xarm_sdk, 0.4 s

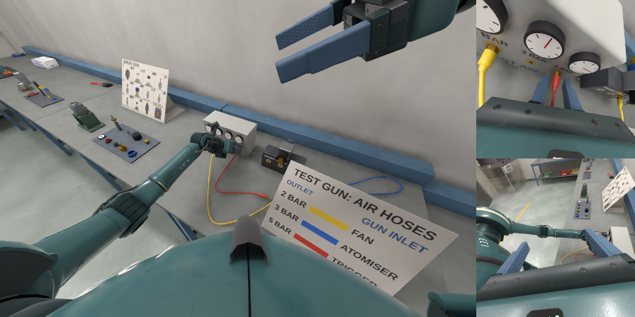R 345 -47 520, 11 89 -45, 99 -11 3, 110. L 633 40 62, 49 -54 -68, -41 -83 36, 29. Base. Head 3 47. Camera 109 4 573, 68 3 -73, 5 -100 0
right.set_servo_cartesian([344.9, -46.5, 519.9, 176.7, -63.0, 86.6])
right.set_gripper_position(850)
left.set_servo_cartesian([632.8, 39.7, 61.8, 151.9, -39.4, -7.6])
left.set_gripper_position(221)
base.move(0.0, 0.0, 0.0)
head.move(2.6, 47.0)

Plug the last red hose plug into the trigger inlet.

right.set_servo_cartesian([345.0, -46.7, 519.9, 176.5, -63.0, 86.8])
left.set_servo_cartesian([606.2, 57.8, 97.8, 152.7, -41.7, -14.3])
base.move(0.1, 0.0, 0.0)
head.move(2.7, 46.9)
